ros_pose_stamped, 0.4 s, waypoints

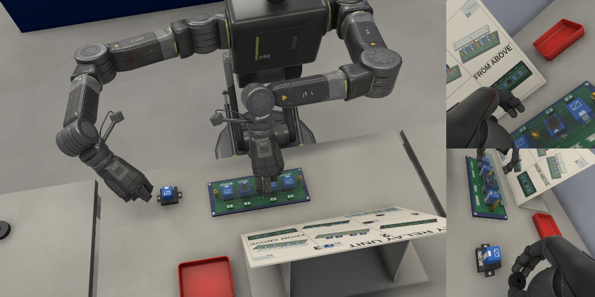R 493 -460 84, 0 0 -100, 66 75 0, 19, tips 15 30 125, 24 63 125, 6 65 125, -10 43 56, -22 41 51. L 514 -142 86, -1 1 -100, -100 0 1, 67, tips 15 -6 124, 24 -88 125, 6 -88 125, -10 -40 66, -21 -39 60. Base. Camera 940 -235 923, -54 1 -84, 14 99 -8
right_pose: {position: {x: 0.4932, y: -0.4595, z: 0.0837}, orientation: {x: -0.354, y: -0.935, z: 0.000, w: 0.002}}
right_gripper: {position: 0.0188}
right_thumb: {thumb_x: 0.0149, thumb_y: 0.0303, thumb_z: 0.1246}
right_index: {index_x: 0.0239, index_y: 0.0632, index_z: 0.1251}
right_middle: {middle_x: 0.0057, middle_y: 0.0650, middle_z: 0.1252}
right_ring: {ring_x: -0.0100, ring_y: 0.0426, ring_z: 0.0562}
right_little: {little_x: -0.0217, little_y: 0.0414, little_z: 0.0511}
left_pose: {position: {x: 0.5142, y: -0.1423, z: 0.0858}, orientation: {x: -0.706, y: 0.708, z: 0.005, w: 0.000}}
left_gripper: {position: 0.0675}
left_thumb: {thumb_x: 0.0153, thumb_y: -0.0057, thumb_z: 0.1243}
left_index: {index_x: 0.0238, index_y: -0.0881, index_z: 0.1254}
left_middle: {middle_x: 0.0058, middle_y: -0.0881, middle_z: 0.1253}
left_ring: {ring_x: -0.0097, ring_y: -0.0405, ring_z: 0.0664}
left_little: {little_x: -0.0215, little_y: -0.0389, little_z: 0.0597}
base: {forward: 0.0000, left: 0.0000, turn_left: 0.000}

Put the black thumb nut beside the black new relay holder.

right_pose: {position: {x: 0.4918, y: -0.4844, z: 0.0286}, orientation: {x: -0.419, y: -0.908, z: 0.005, w: 0.000}}
right_gripper: {position: 0.0043}
right_thumb: {thumb_x: 0.0159, thumb_y: 0.0469, thumb_z: 0.1195}
right_index: {index_x: 0.0227, index_y: 0.0562, index_z: 0.1230}
right_middle: {middle_x: 0.0063, middle_y: 0.0578, middle_z: 0.1224}
right_ring: {ring_x: -0.0104, ring_y: 0.0421, ring_z: 0.0566}
right_little: {little_x: -0.0212, little_y: 0.0408, little_z: 0.0518}
left_pose: {position: {x: 0.5157, y: -0.1483, z: 0.0594}, orientation: {x: -0.706, y: 0.709, z: 0.002, w: -0.001}}
left_gripper: {position: 0.0673}
left_thumb: {thumb_x: 0.0154, thumb_y: -0.0054, thumb_z: 0.1243}
left_middle: {middle_x: 0.0058, middle_y: -0.0879, middle_z: 0.1253}
left_ring: {ring_x: -0.0098, ring_y: -0.0406, ring_z: 0.0662}
left_little: {little_x: -0.0214, little_y: -0.0389, little_z: 0.0597}
base: {forward: 0.0000, left: -0.0001, turn_left: 0.000}
